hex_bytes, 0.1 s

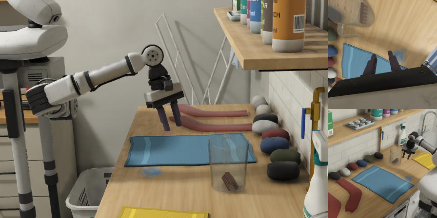R 10 458 1447, 24 97 -8, -84 17 -52, 33. Camera 628, -1 27 96, 100 4 0

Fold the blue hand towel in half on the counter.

6FF88B8627FD7AD7ABB34
